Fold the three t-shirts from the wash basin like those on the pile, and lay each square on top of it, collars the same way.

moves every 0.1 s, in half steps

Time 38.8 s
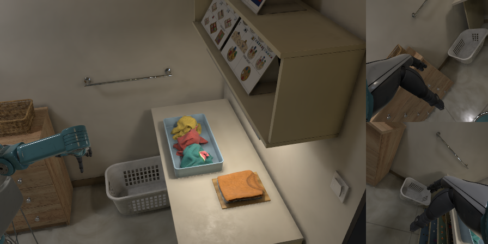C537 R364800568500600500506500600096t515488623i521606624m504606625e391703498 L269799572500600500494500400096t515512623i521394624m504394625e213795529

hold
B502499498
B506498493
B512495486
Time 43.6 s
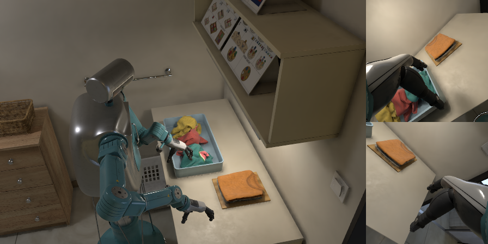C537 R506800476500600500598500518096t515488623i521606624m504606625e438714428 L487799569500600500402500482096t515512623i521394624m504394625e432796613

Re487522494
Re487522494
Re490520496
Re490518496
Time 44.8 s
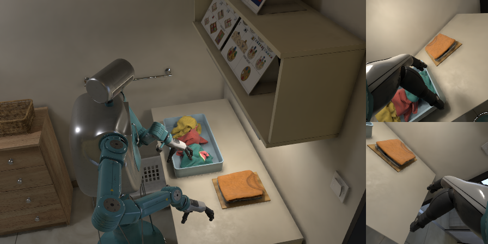C537 R506800476500600500598500518096t515488623i521606624m504606625e431725426 L487799569500600500402500482096t515512623i521394624m504394625e431796612

Re491520499 Le501496508
Re489524500 Le503496507
Re489524500
Re489520500 Le506502498
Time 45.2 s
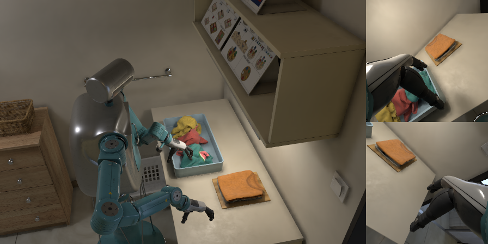C537 R506800476500600500598500518096t515488623i521606624m504606625e430729426 L487799569500600500402500482096t515512623i521394624m504394625e432795613

Re488524503
Re490524502
Re490526502
Re488530503
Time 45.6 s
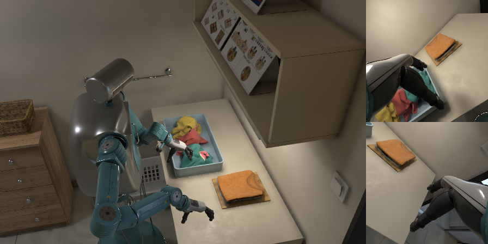C537 R506800476500600500598500518096t515488623i521606624m504606625e427734426 L487799569500600500402500482096t515512623i521394624m504394625e432795613

hold
hold
hold
hold
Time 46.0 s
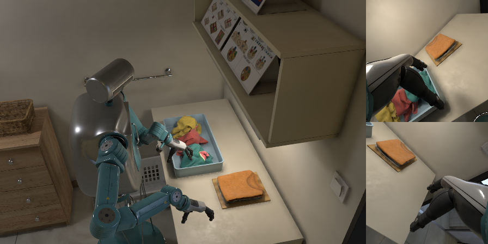C537 R506800476500600500598500518096t515488623i521606624m504606625e426736426 L487799569500600500402500482096t515512623i521394624m504394625e432795613

R502498527500488500500t500502501i500498501m500498500 L501500540500512500500t500498501i500502501m500502500e503498555
R502496558500476500500t500506501i500496501 L501498582500526500500t500494501i500504501
R503494576500470500500t500502501i500498501 L501494605500532500500t500498501i500502501e484498616
R501496577500468500500t500507501i500496501m500498500 L499494604500532500500t500493501i500504501m500502500
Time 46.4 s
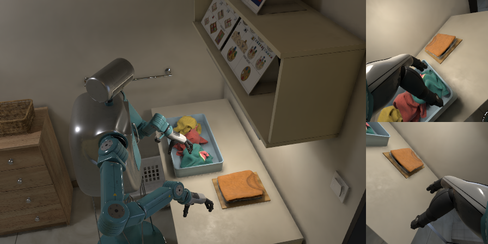C537 R506800485500600500595500531096t515492624i521602625m504604625e434733427 L487799582500600500400500497096t515508624i521398625m504396625e431795629

R501496573500468500500t500515502i500491502m500495500 L501496599500530500500t500485502i500509502m500505500
R501498573500470500500t500505500i500494500 L500498597500530500500t500495500i500506500
R501498573500470500500m500495500 L501496599500530500500m500505500
R499496574502470499500t500499499i500502499m500498500 L502492601500530500500t500501499i500498499m500502500
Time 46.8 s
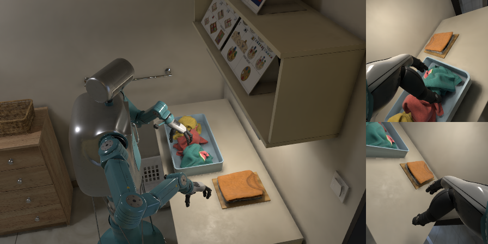C537 R507799502500600499584500554083t515499625i521596626m504599625e449726430 L487798605500600500402500522083t515501625i521404626m504401625e423792651

R499496572503470501500t500515501i500492501m500493500 L501492599501532502500t500485501i500508501m500507500
R499498572501470502500t500503500i500496500m500496500e557502529 L501494599499532503500t500497500i500504500m500504500
R501498573500470500500m500495500 L501494599498530501500m500505500
R499498574500470500500t500499499m500498500 L499494600500530500500t500501499m500502500
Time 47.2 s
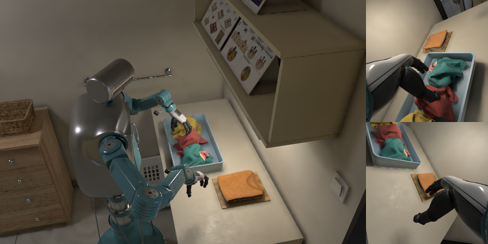C537 R507799518500600499570501571074t515504625i521592626m504594625e462725436 L488796626500600500410500543074t515496625i521408626m504406625e413783669

R501494573502468499500t500514500i500493501m500494500 L502494601500530500500t500486500i500507501m500506500
R503498572502468499500t500503500i500496500m500496500 L504498600500532500500t500497500i500504500m500504500
R505500576500468500500m500495500 L505504597500534500500m500505500
R505504578500466500500t500496499i500500499m500495500 L506510595500534500500t500504499i500500499m500505500
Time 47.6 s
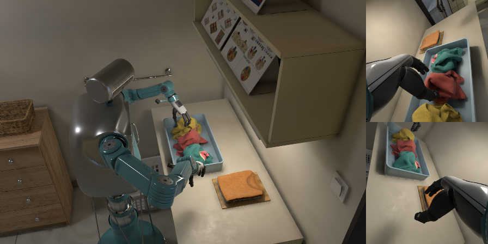C537 R507798533500600499552501586064t515509625i521587626m504588625e475723446 L488796647500600500423500563064t515492625i521413626m504412625e406772680

R505508582500464500500t500500499i500501500m500499500 L506512595500534500500t500500499i500499500m500501500
R506508584502464499500t500510500i500495500m500498500e560482579 L504512595500536500500t500490500i500505500m500502500
R505508587502464499500t500502500i500498500m500498500 L503512594500536500500t500498500i500502500m500502500
R503506587500464500500t500503500i500497500m500495500 L502512592502536499500t500497500i500503500m500505500
